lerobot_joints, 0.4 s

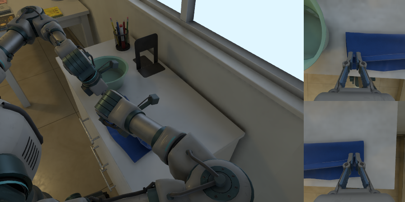R joints 104 33 -99 133 -114 87 -77, 424 -81 912, 45 0 -89, -2 -100 -1, 4. L joints 103 46 -97 137 71 -84 90, 409 138 911, 36 -2 -93, -4 -100 1, 7. Torso joints 285. Camera 189 -444 1499, 41 57 -71, 80 -60 -2
{"right_j1.pos": 103.6, "right_j2.pos": 33.4, "right_j3.pos": -98.7, "right_j4.pos": 132.9, "right_j5.pos": -114.2, "right_j6.pos": 87.2, "right_j7.pos": -77.3, "right_grip.pos": 4, "left_j1.pos": 103.5, "left_j2.pos": 45.9, "left_j3.pos": -97.5, "left_j4.pos": 136.7, "left_j5.pos": 71.4, "left_j6.pos": -84.0, "left_j7.pos": 90.2, "left_grip.pos": 8, "t1.pos": 285.4}

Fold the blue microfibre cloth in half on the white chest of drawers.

{"right_j1.pos": 101.6, "right_j2.pos": 32.6, "right_j3.pos": -100.7, "right_j4.pos": 136.3, "right_j5.pos": -117.7, "right_j6.pos": 88.7, "right_j7.pos": -72.9, "right_grip.pos": 0, "left_j1.pos": 101.1, "left_j2.pos": 46.3, "left_j3.pos": -99.2, "left_j4.pos": 140.7, "left_j5.pos": 67.9, "left_j6.pos": -84.8, "left_j7.pos": 94.1, "left_grip.pos": 6, "t1.pos": 285.2}
